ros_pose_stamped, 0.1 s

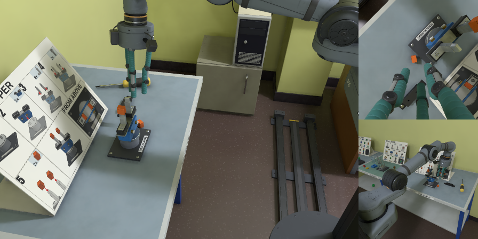R 723 -63 131, 1 24 -97, 3 97 24, 32. Base. Camera 436 707 733, 15 -73 -67, -98 -19 -1
pose: {position: {x: 0.7227, y: -0.0632, z: 0.1314}, orientation: {x: 0.017, y: 0.992, z: 0.123, w: 0.004}}
gripper: {position: 0.0318}
base: {forward: 0.0000, left: 0.0000, turn_left: 0.000}

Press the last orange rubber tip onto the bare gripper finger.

pose: {position: {x: 0.7233, y: -0.0611, z: 0.0844}, orientation: {x: 0.019, y: 0.993, z: 0.120, w: 0.008}}
base: {forward: 0.0000, left: -0.0001, turn_left: 0.000}
